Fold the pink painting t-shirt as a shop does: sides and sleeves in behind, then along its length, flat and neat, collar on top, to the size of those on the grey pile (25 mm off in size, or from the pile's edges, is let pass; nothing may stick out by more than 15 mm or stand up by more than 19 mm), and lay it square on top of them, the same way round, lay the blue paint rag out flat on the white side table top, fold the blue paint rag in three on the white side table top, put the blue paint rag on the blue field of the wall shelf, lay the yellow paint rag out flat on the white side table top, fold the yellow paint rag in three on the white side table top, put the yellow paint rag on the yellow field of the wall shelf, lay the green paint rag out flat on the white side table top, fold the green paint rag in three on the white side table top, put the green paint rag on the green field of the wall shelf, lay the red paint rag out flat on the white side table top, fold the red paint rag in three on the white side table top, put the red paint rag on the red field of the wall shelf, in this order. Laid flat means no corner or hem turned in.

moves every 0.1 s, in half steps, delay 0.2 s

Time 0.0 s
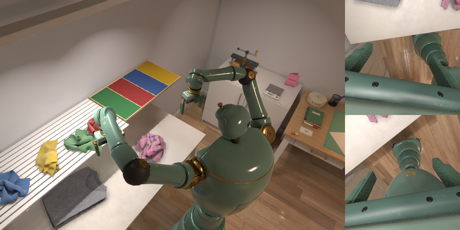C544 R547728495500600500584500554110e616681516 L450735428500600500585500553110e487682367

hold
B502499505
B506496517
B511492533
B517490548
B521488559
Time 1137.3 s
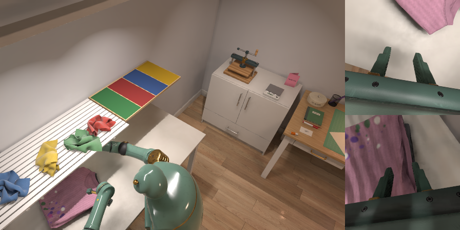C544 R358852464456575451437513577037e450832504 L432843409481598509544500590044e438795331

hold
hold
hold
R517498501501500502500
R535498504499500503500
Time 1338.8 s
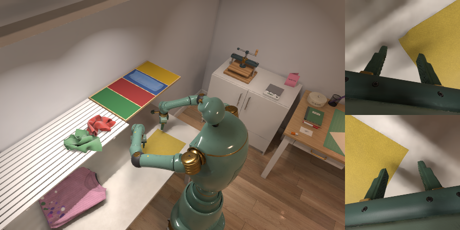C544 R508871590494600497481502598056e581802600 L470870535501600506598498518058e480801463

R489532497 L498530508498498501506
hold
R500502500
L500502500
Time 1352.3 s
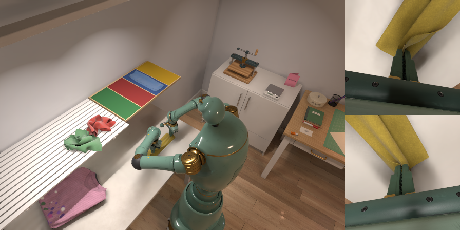C544 R529871571499600502449498586002e591803605 L496870526499600500598501479002e479802458

R493518507500530500500 L490516506500470500500
R496510505500518500500 L495510503500482500500
R498502501500506500500 L497504499
hold
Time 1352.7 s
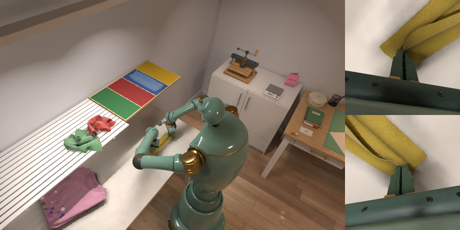C544 R527875573499600502472498596002e590805604 L493874528499600500600501504002e481804459

hold
hold
R497502511502500499514 L490502499500500500514
R496504524502500499520 L479504497500500500519
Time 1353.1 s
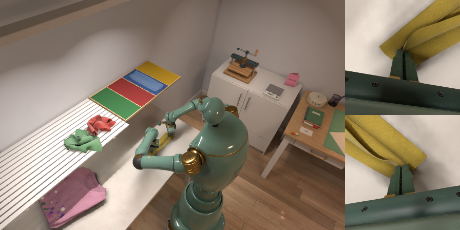C544 R527875573499600502473498596002e590805604 L492874528499600500600501505002e481804459

R494506528 L472504496
R493506530 L469502496
R493504535 L465500496
R494496536501500502511 L464496494500500500511
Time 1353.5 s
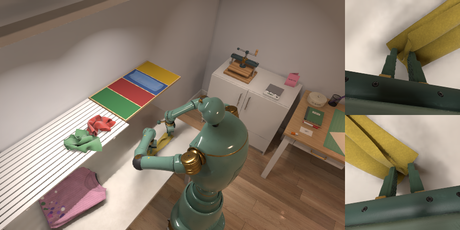C544 R525876578500600502473498596022e590805604 L487875528499600500600501505021e480804458

R496476524 L475476497
R497456511500502500522 L489456497500496500522
R503460498498514501500 L502460496501484502500
R508474490499528503500 L512474493501474502500
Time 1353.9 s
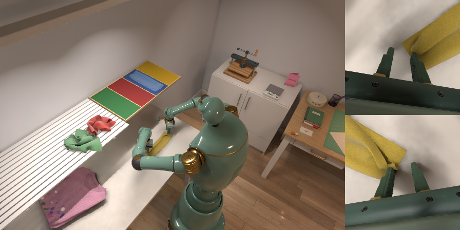C544 R524873584499600502473497596047e591804605 L481872527499600500600501505047e479803457

R510482489499532503500 L515482493501468502500
R510480489499532503500 L515482493503466501500
R511480488499532503500 L516482492503466501500
R511482488499534503500 L516482492503468501500
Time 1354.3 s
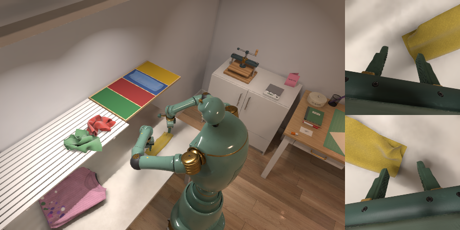C544 R526867582498600502493498600055e592800607 L483866526498600501597502525054e478798455

R511482488499534503500 L514482492503466501500
R510482489501532502500 L514482492503466501500
R511484491501532502500 L516484492503468501500
R513484490499532503500 L516484492503468501500
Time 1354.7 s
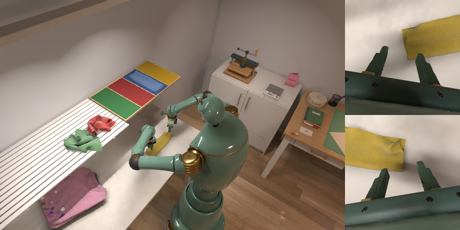C544 R528863579496600503518498598055e594797609 L486862524497600503587502549054e476796453

R511482491499532503500 L515482490501466502500
R511482491499532503500 L515480490501466502500
R511482491499532503500 L514480489503468501500
R511484491499530503500 L514484489502470499500
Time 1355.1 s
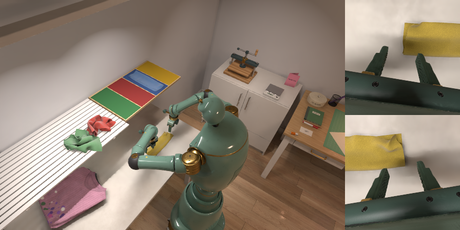C544 R530860577495600504542498591055e595795610 L490858523495600503572501570054e475793452

R507490493498520501500 L508490495502482499500
L502496499500494500500
R500498500500500500500
hold
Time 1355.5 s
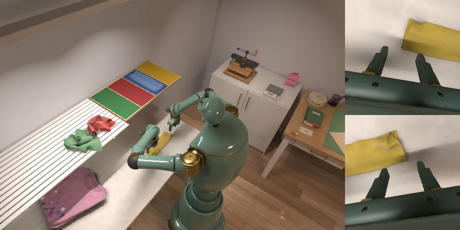C544 R532857576494600504558500582055e596792611 L492856521494600504558500581054e475790451

L502498499
hold
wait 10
R498504497500494500497
R492508495499488498489
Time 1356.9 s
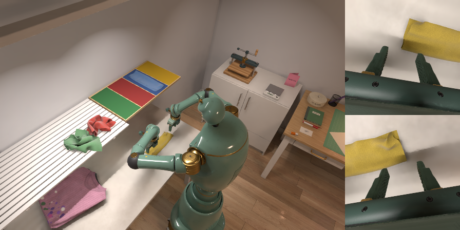C544 R532857576494600504557500582055e596792611 L492856521494600503558501581054e475790451

R488514491501480497500
R483518487501472497492
R482518486501470497500
R482518486501470497492
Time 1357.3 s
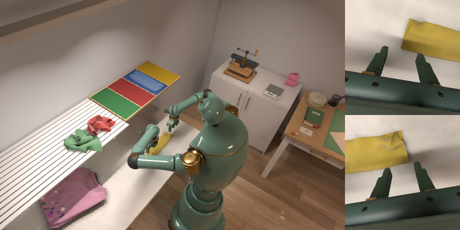C544 R529860574495600504545499589036e593795609 L492856521494600503558501581054e475790451

R482518486499470498500
R482518486499472498492
R481518488501470497500
R480520487501470497493e480522479
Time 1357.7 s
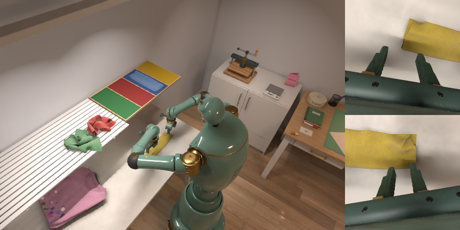C544 R525864572497600502526499597020e589797607 L492856521494600503558501581054e475790451

R481522488501470497500
R482522490501472497496
R486530492499476498500
R488536496499482498500
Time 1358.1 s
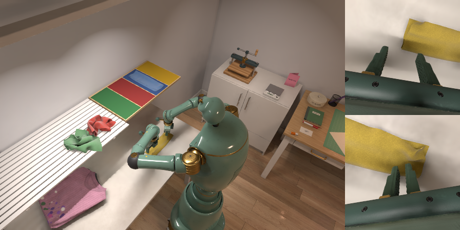C544 R521868569499600502503498600008e585801602 L492856521494600503558501581054e475790451

R492538503500490500500
R497532507501496502514
R502518511
R501504513500502500525
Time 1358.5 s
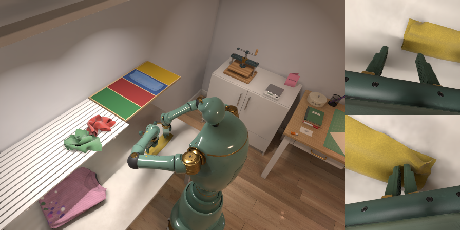C544 R519877569500600502492498600010e582807598 L492856521494600503558501581054e475790451

R500498514
R498498515500500500514
R499498517
R501498516501500502513
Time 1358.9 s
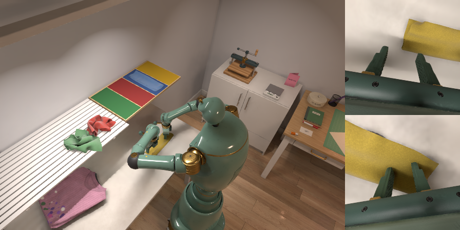C544 R519878572500600502492498600047e583807599 L492856521494600504558500581054e475790451

R500498514
R500498514500500500513
R500498514
R498494513
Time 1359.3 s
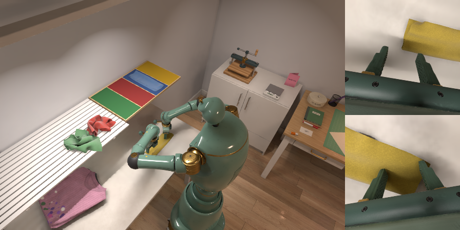C544 R518878576500600502492498600074e584806599 L492856521494600503558501581054e475790451

R498474508
R500456504500502500475
R507462500500514500500
R513476499499524503500
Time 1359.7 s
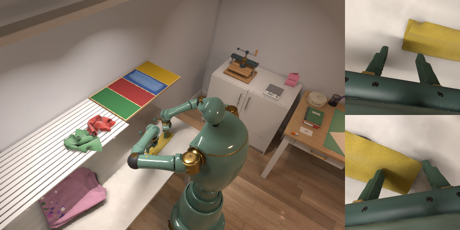C544 R518874578500600502492498600075e584805601 L492856521494600503558501581054e475790451

R519484500499528503500
R519484500501530502500
R518484498501532502500
R515484498499530503500
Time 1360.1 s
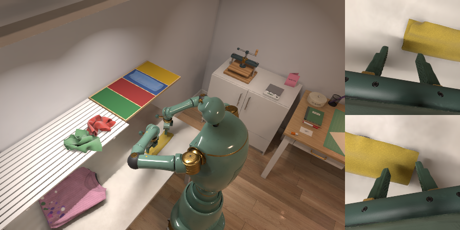C544 R521869578498600502510498599050e587801604 L492856521494600503558500581054e475790451

R516484499498530501500
R517484501498530501500
R516484499499530503500
R514484500499530503500
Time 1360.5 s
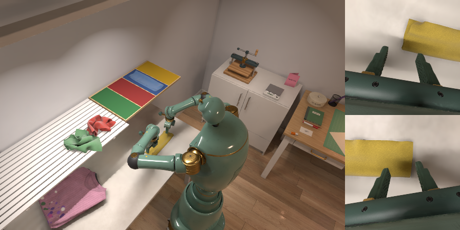C544 R525865578497600502536499593050e591798607 L492856521494600503558500581054e475790451

R514486500501530502500
R514488500501528502500
R509492499498516501500
hold
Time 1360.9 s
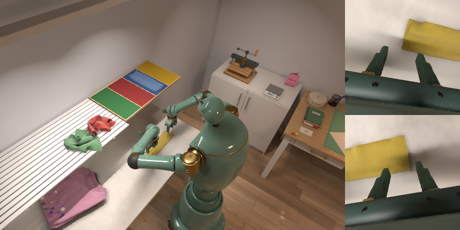C544 R527862578496600504554499584050e593796608 L492856521494600503558500581054e475790451

hold
hold
R499508503 L500512504502500499503
R498520504497498499503 L497528511503498498495
R493534504493498500500 L497546518506498499500
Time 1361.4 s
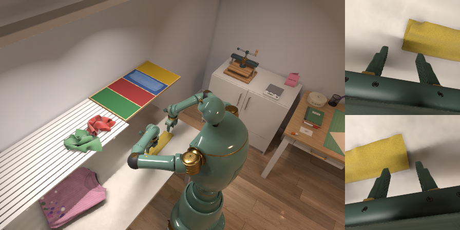C544 R528861578496600503558500582050e594796609 L492856521494600503558501581054e475790451

R492544505490496499494 L498560523508498497491
R494552506490496499500 L498568523507498496500
R493552504493498500500 L499568517507498496500
R497546502 L499558510
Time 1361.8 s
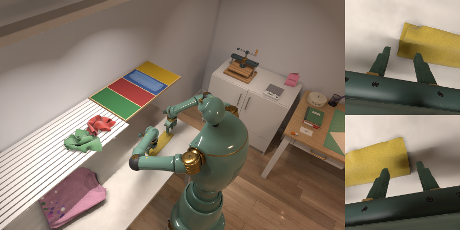C544 R527869579496600498556504583047e594800607 L491865525496600507557496582046e477797452

R500536500 L498540501
R501518497 L500518500
hold
L500506500
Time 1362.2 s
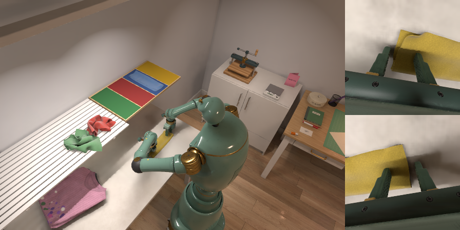C544 R526878580497600495556506583047e594806605 L491878527498600510556493582046e480804453

hold
hold
R499506494497500502494 L502504503502500499494
R496504490497498502488 L503502505502500499488
R494504487 L505502508
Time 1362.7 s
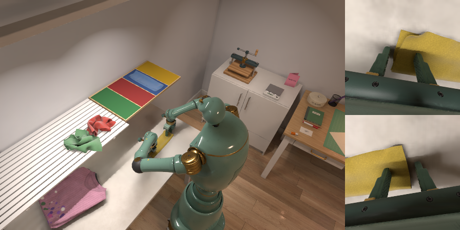C544 R526878580496600495556506583046e594806605 L491878527497600509556494582041e480804454

R495502492498500501491 L503502508502500499491
R495502492498500501490 L504500507502500499490
R496502493498500501494 L504500507500500500494
R497502492 L504500507
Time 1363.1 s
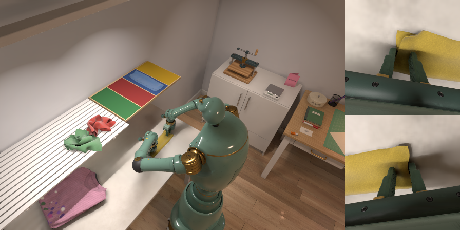C544 R525878578496600494555507583025e593806604 L492878529498599510556493582025e480805454

R499502494500500500493 L506500506500500500493
R499500494 L506500506
R497502495502500499492 L504500507500500500494
R497502492500500500493 L504500507
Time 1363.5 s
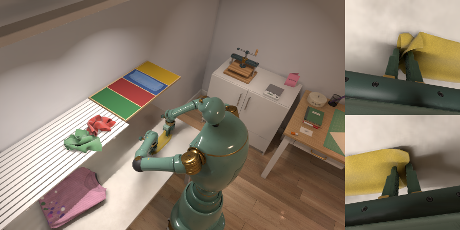C544 R524878577495600493555508583015e593806604 L493877530498599510556492582014e480805456

R497502492500500500494 L503502505500500500495
R500502496500500500494 L502500503
R499498498 L501496502
R499486498 L500482500
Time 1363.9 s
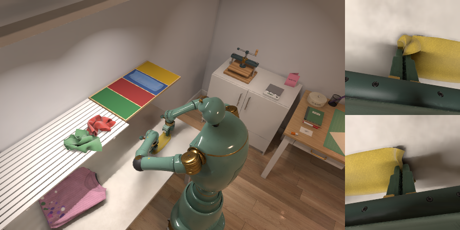C544 R523878575495600493555508583003e592806604 L494877531498599510556492582003e481805457

R499472498 L500470500
R500478500 L500476500
hold
R500498500
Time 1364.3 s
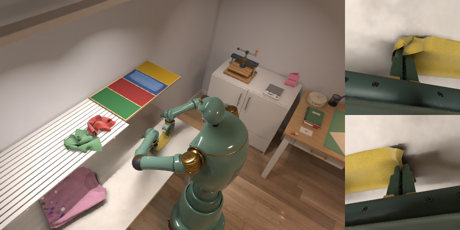C544 R523874575495600493555508583003e591805604 L493873532498599510556492582003e480803457

hold
hold
hold
R503494501 L499496498
R503482501e502486499 L499486498e503490498
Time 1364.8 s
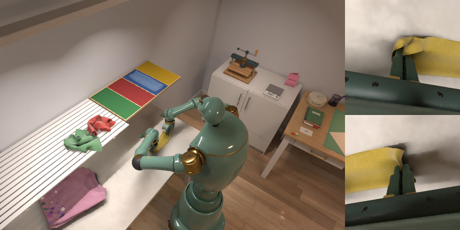C544 R523874575495600493555508583003e591804604 L493873532498599510556492582003e480802457

R500470500e501472494 L500470500e508476497
R502458499e502460492 L502458499e511464498
R503450498e503454493 L503450498e510458496
R500448500e503454493 L502448499501500502500e508454497
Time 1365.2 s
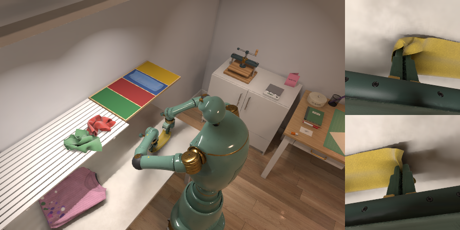C544 R523870575495600494555508583003e592801604 L493869532498599510556492582003e480800457

R500454500e502456492 L500454500e508458497
R502460499e502460492 L500460500500500500500e511462498
R500460500e502460492 L502460499e511460498
R500460500e502460492 L502460499e509460499
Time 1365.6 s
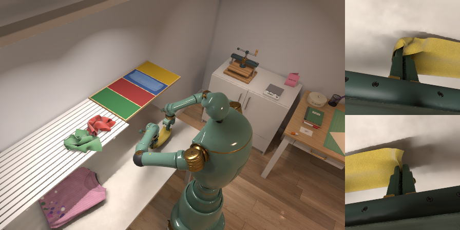C544 R523860575495600493555508583003e592791603 L493859532498599511556492582003e482790456

R502460499e502460492 L502462499e509462499
R502462499e502462492 L500462500e509462499
R502460499e502462492 L500460500e509462499
R502462499e502462492 L502462499e509464499
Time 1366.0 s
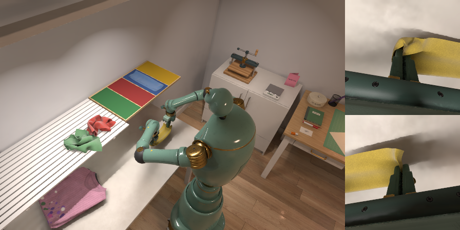C544 R523850575495600493555508583003e593780600 L493849531498599511556492582003e485779456

R500460500e502460492 L500460500e509462499
R500464500e501464490 L499464498e509464499
R500472500e500468488 L499472498e512468500
R502486499 L502484499500500500500
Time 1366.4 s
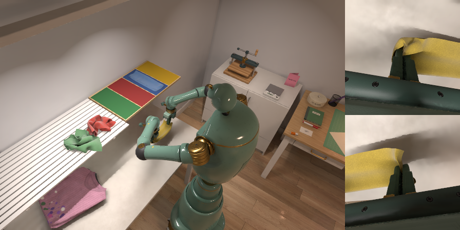C544 R523843575495600493555508583003e593773599 L493842532498599511556492582003e486773456

hold
hold
hold
hold
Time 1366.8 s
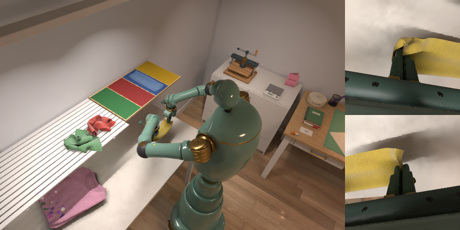C544 R523839575495600493555508583003e594769598 L493838531498599510556493583003e488769455

hold
B501499497
L500500500 B503495488
B505489476
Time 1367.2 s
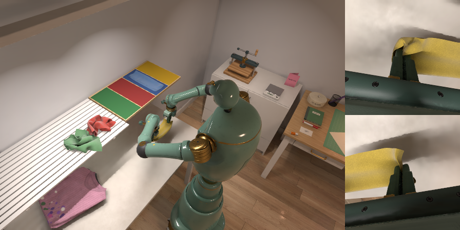C544 R523839575495600493555508583003e594769598 L493838531498599510556492582003e487769455

B508482463
B510477451
B511473442
B513470435
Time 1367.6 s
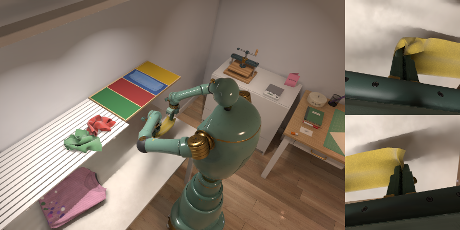C544 R531839585495600494561508579003e603769603 L498838543499599511562492578003e487769468

B514467428
B514465425
B514465426
B514466427
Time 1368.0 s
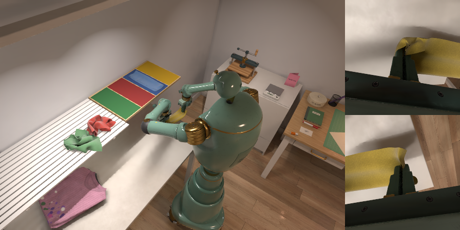C544 R556839610494600495575508566003e631769614 L516838576501599511576492565003e491769504

B513469432
B512472438
B511475447
B509480457
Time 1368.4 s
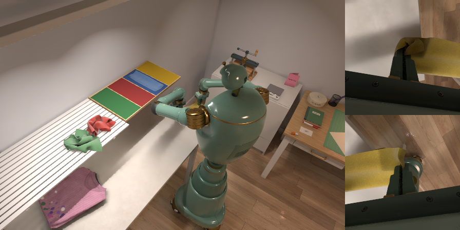C544 R591839632493600496587508548003e663769619 L544838607503599510588493547003e503769543

R499498498 B507486469
B504492482
hold
hold
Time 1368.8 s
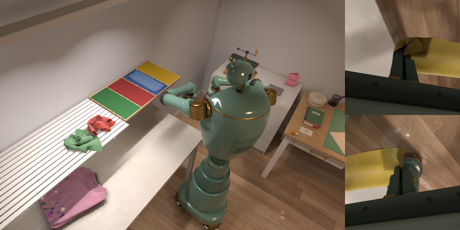C544 R615839642492600497593509535003e685769618 L565838624504599509594493534003e515769566

hold
hold
hold
hold
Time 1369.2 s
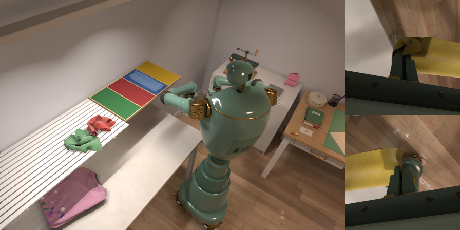C544 R615839642492600498593508535003e685769618 L565838624505599510594492534003e515769566

hold
R499484498501502502500 L498484501501502502500
R498468497500504504500 L496468505502506503500
R496446493500508507500 L493448507503510505500
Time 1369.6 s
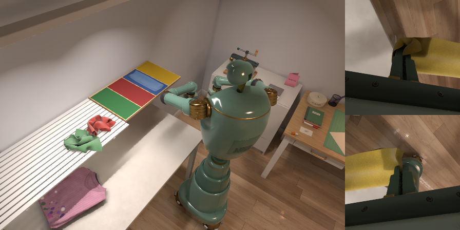C544 R615839642492600498594508534003e686769619 L565838624504599510594493533003e515768566

R493430488499510510500 L489432509504512507500
R494424487499510510500 L487424510505512508500
R495422489497510511500 L489422509505512508500
R494422490497510511500 L489420509505512508500
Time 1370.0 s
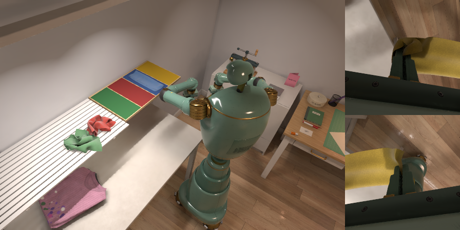C544 R614826640486599499595514529003e690763620 L563825626501599513596496526003e513761568

R491424489499510510500 L489422509503512508500
R490424487499510510500 L486424508503514508500
R492424486496510509500 L483426506505514508500
R488424484498510508500 L483426506505512508500
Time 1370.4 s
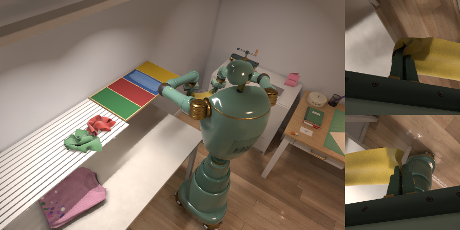C544 R612811638479598499595521522003e694757621 L561810628497599516598500518003e511753569

R484424482499510510500 L483424506505512508500
R481424481499510510500 L482424504505512508500
R481426481499510510500 L480426503504512507500
R482426478497510511500 L480426503504512507500
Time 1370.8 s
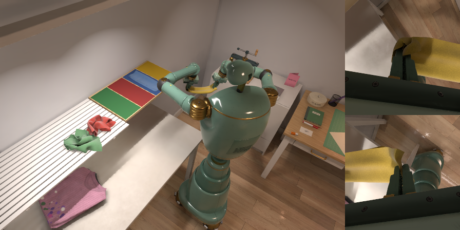C544 R609795635472596500595528515003e696749622 L557794630493598521599506509003e509743568

R482426478497510511500 L480424503505512508500
R477432482499510510500 L477430505504512510500
R467438485499510510500 L469438510504514510500
R454454491498512513500 L457454518505514508500
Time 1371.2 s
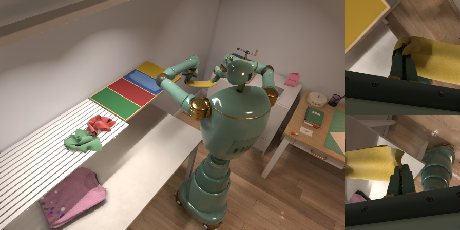C544 R605776630463593502593536506003e695738623 L552775630489596526599512499003e507731566

R441466497500514514500 L444468523506516510500
R432476497500514514500e453502508 L435478529507518512500
R427480501500514514500 L429482533509518511500e483522484
R424486503500514514500 L427486531509516511500
